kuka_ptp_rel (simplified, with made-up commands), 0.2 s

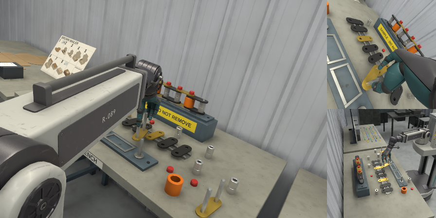R joints -26 95 21 5 -58 -10, 584 290 960, 0 -1 -100, 83 56 0, 57, tips 14 11 123, 21 64 121, 4 102 122, -12 79 120, -28 80 107. Torso joints 617. Base. Camera 15 -267 1311, 73 59 -35, 68 -71 21

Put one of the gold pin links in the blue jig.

PTP_REL {A1 -1.47, A2 0.03, A3 8.0, A4 7.08, A5 -2.01, A6 -12.71}
GRIP(42.2)
